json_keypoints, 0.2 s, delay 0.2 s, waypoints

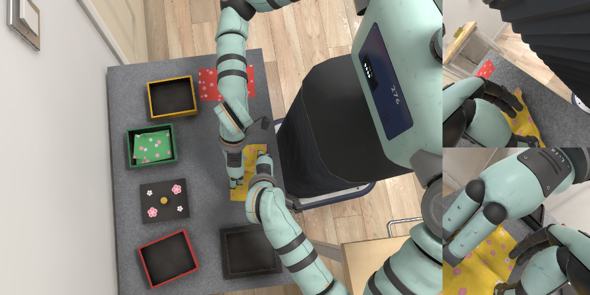R 387 51 31, 0 0 -100, 25 97 0, 36, tips 12 16 104, 18 63 106, 3 64 105. L 320 67 32, 0 0 -100, 25 97 0, 36, tips 13 -15 104, 18 -64 105, 4 -64 105. Base. Camera 440 169 918, -3 -21 -98, -97 23 -2
{"right": {"points": [387.1, 50.5, 151.0, 379.8, 24.0, 31.0, 393.9, 77.7, 31.1], "thumb": [12.4, 15.5, 104.5], "index": [18.0, 63.3, 105.6], "middle": [3.3, 63.9, 105.2]}, "left": {"points": [319.4, 67.2, 152.4, 326.6, 94.4, 32.4, 312.7, 39.9, 32.4], "thumb": [12.7, -15.0, 104.5], "index": [17.7, -63.9, 105.2], "middle": [3.5, -63.9, 105.2]}, "base": [0.0, 0.0, 0.000]}

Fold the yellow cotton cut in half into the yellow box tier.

{"right": {"points": [386.9, 51.2, 144.2, 379.8, 25.1, 24.1, 393.8, 78.1, 24.3], "thumb": [12.5, 15.3, 104.5], "index": [18.0, 63.4, 105.6], "middle": [3.4, 63.1, 105.1]}, "left": {"points": [319.5, 67.3, 144.8, 326.9, 94.5, 24.8, 312.8, 39.6, 24.8], "thumb": [12.9, -15.3, 104.5], "index": [17.8, -64.8, 105.1], "middle": [3.5, -63.8, 105.3]}, "base": [0.2, 0.8, -0.001]}
